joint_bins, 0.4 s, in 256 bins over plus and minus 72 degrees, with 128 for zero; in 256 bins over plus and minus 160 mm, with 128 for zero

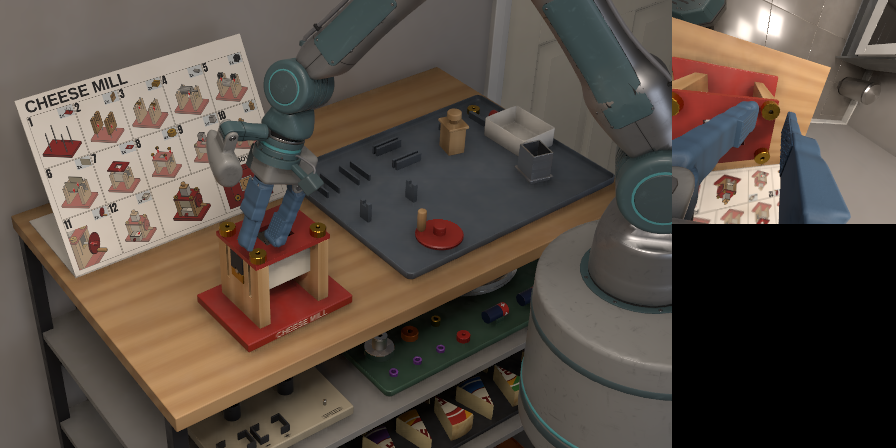R joints -45 28 111 29 28 23, 392 440 181, 2 34 -94, 3 94 34, 33. Torso joints 269. Base. Camera -759 1073 1165, 67 -45 -59, -56 -83 1

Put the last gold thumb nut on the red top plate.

128 128 128 128 128 129 93 128 128 128 128
